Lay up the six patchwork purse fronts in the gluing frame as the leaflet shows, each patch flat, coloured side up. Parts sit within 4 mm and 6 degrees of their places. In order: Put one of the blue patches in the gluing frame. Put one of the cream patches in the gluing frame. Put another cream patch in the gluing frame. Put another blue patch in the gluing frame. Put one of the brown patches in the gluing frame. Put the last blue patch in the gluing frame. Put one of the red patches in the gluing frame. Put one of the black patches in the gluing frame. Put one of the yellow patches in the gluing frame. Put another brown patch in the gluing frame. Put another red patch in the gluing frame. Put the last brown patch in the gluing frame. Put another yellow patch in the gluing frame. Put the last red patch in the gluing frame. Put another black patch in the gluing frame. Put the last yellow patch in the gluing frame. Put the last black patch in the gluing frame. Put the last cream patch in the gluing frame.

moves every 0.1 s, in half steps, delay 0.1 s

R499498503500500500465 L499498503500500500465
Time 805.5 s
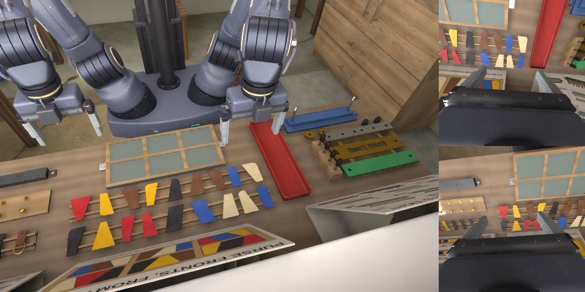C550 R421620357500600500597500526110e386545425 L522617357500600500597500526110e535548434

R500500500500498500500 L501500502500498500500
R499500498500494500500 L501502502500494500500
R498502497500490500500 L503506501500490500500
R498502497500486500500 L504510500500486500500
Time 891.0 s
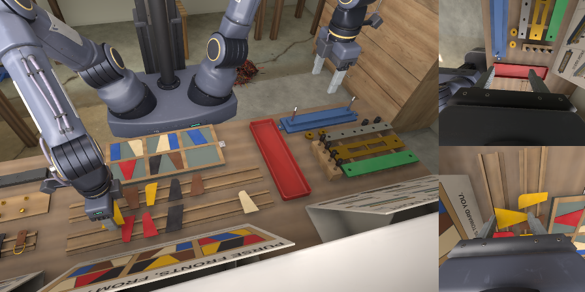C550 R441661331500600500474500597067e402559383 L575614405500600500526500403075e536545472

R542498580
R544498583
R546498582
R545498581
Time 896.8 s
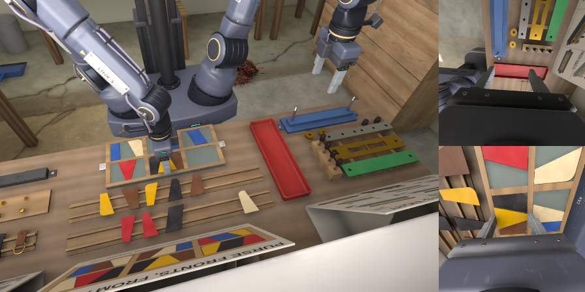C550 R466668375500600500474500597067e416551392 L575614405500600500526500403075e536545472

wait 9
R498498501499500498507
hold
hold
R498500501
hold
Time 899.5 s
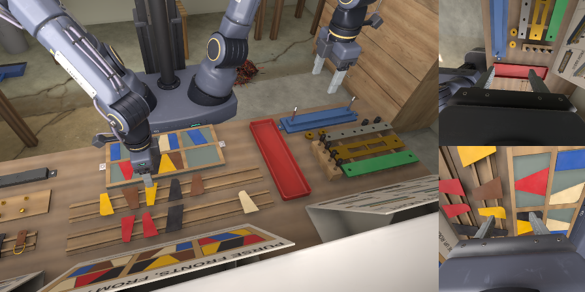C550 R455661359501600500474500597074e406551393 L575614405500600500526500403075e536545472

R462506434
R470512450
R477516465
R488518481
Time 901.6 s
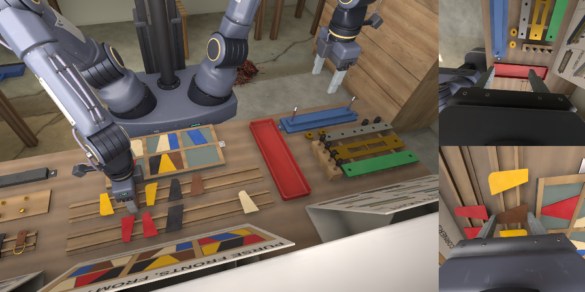C550 R447669345500600500474500597067e405557384 L575614405500600500526500403075e536545472

R499478503
R499470503500502500500
R498468501500504500500
R496470505500508500500
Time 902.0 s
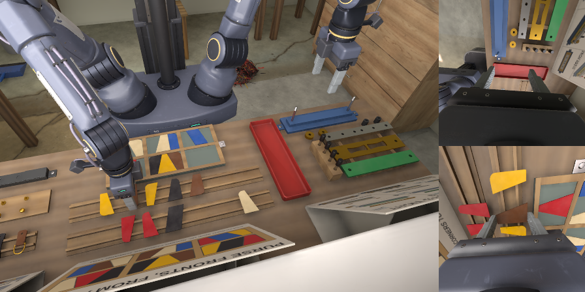C550 R447665345500600500475500597067e404555386 L575614405500600500526500403075e536545472

R495476508500514500500
R496486512500522500500
R495494515500530500500
R495498518500534500500
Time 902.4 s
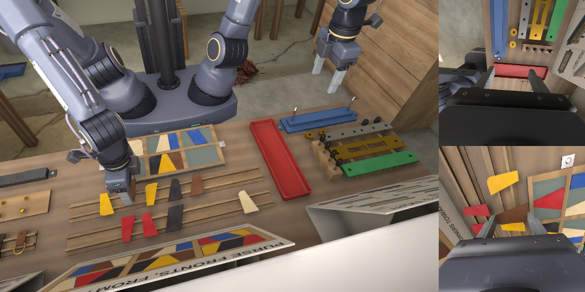C550 R446661347500600500487501599067e403553390 L575614405500600500526500403075e536545472

R494500520500538500500
R492498521500540500500
R490498521500542500500
R491500520500540500500
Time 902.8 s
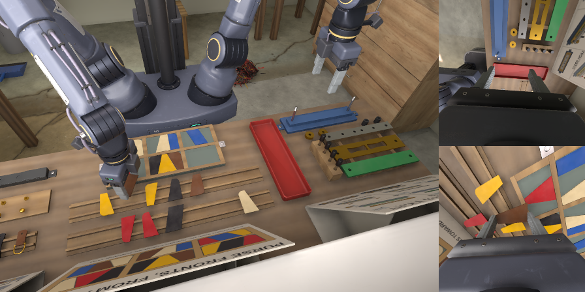C550 R445661351500600499515501599067e403551393 L575614405500600500526500403075e536545472

R491500520500540500500
R491500520500540500500
R491500520500540500500
R493500519500540500500
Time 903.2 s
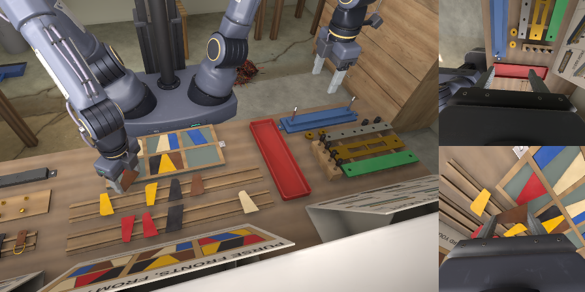C550 R444661355500600500543500590067e404550396 L575614405500600500526500403075e536545472

R491498520500540500500
R491498520500540500500
R492498521500540500500
R494498520500540500500
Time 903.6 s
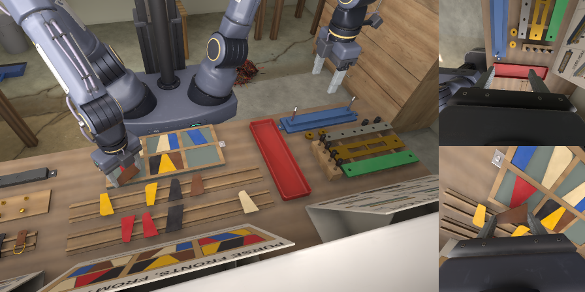C550 R442661358500600500567501574067e403548399 L575614405500600500526500403075e536545472

R494498520500540500500
R493498519500540500500
R491498520500542500500
R491498520500540500500
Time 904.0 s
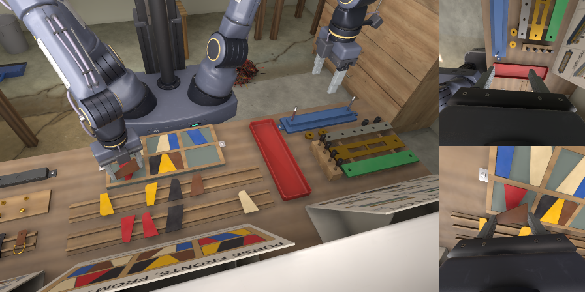C550 R441661362499600500586501552067e403547403 L575614405500600500526500403075e536545472

R491498520500540500500
R492500521502540499500
R492500521500540500500
R494500520500540500500
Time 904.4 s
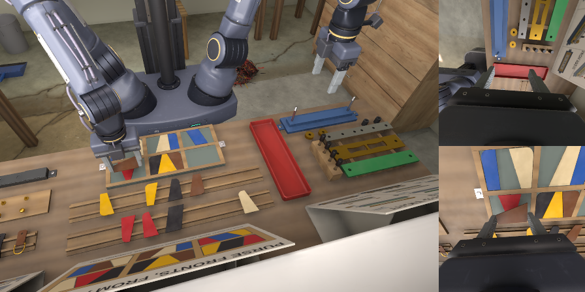C550 R440661366500600500597500524067e403546406 L575614405500600500526500403075e536545472

R493498519500540500500
R493498519500540500500
R491500520500542500500
R491500520500542500500
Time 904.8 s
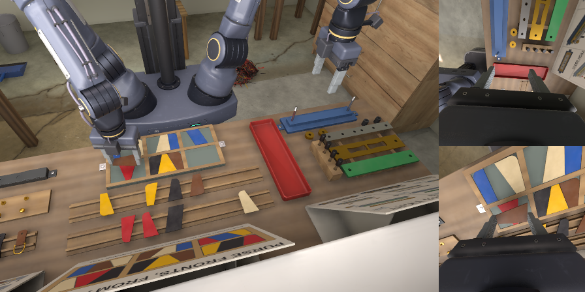C550 R438661370499600500600501495067e402545408 L575614405500600500526500403075e536545472

R491500520500540500500
R491500520500540500500
R491500520500540500500
R490498521500540500500
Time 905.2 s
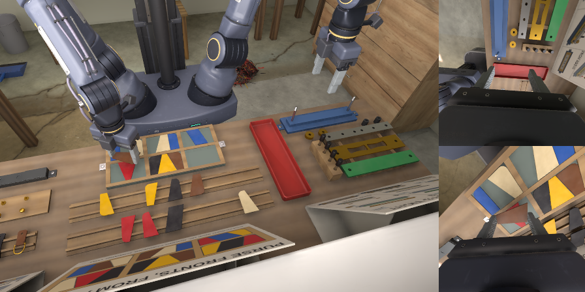C550 R437661374499600500594501466067e401544411 L575614405500600500526500403075e536545472

R491498520500540500500
R491500520500540500500
R493500519500542500500
R492498521500540500500
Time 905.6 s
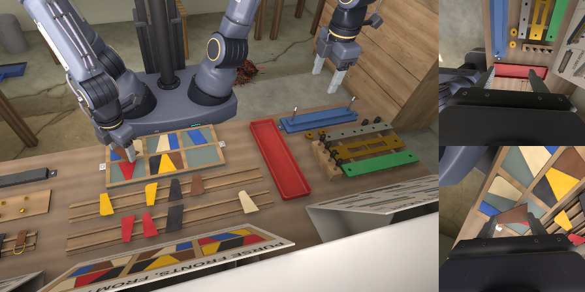C550 R435661378499600500580501441067e399544414 L575614405500600500526500403075e536545472

R492498521500540500500
R492498521500540500500
R491500520500540500500
R493500519500540500500
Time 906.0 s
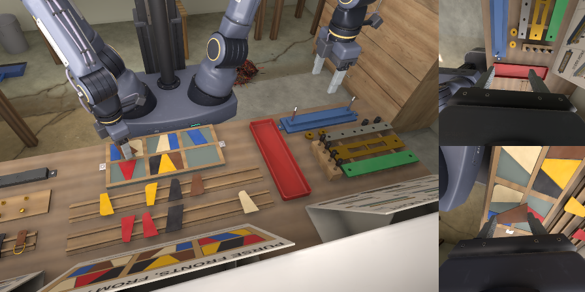C550 R434661382500600501560501420067e397543417 L575614405500600500526500403075e536545472

R493500519500538500500
R492502517500536500500
R493506514500530500500
R494510513500524500500
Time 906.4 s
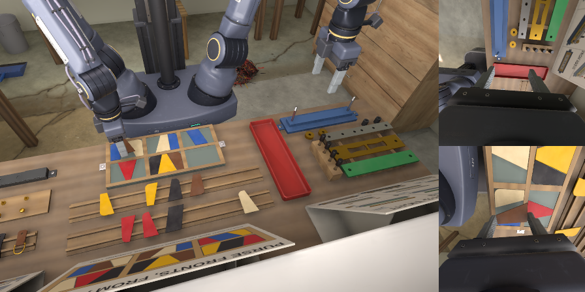C550 R432661385500600501536501407067e395544419 L575614405500600500526500403075e536545472

R496514509500518500500
R499516506500510500500
R499518503
R500516500
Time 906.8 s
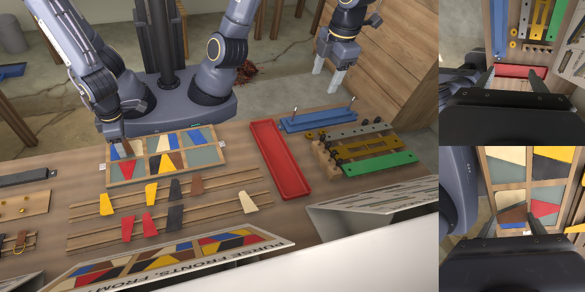C550 R432664387500600501526501403067e397543418 L575614405500600500526500403075e536545472

R498514501
R498512501
R500510500
hold
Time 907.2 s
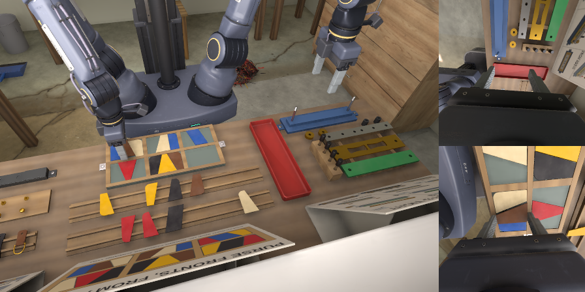C550 R432668386500600501526501403067e400543415 L575614405500600500526500403075e536545472

hold
R499500503
hold
hold
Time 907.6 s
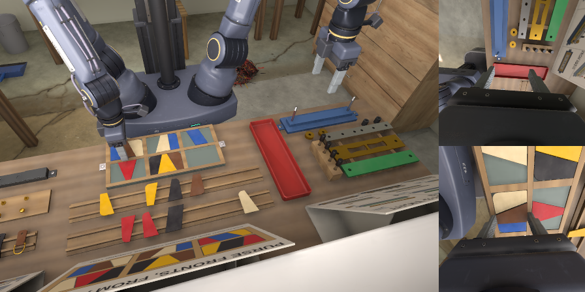C550 R432668387500600501526501403067e401543414 L575614405500600500526500403075e536545472

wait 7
R498500501499502498500
R497502502
R497502502500502500500
hold
hold
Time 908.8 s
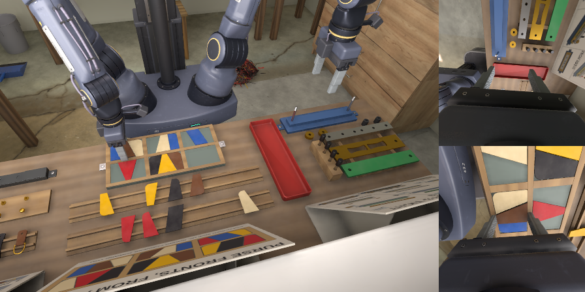C550 R432668387500600501525500403067e401543414 L575614405500600500526500403075e536545472

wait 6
R501498502
R501498502500498500500
hold
hold
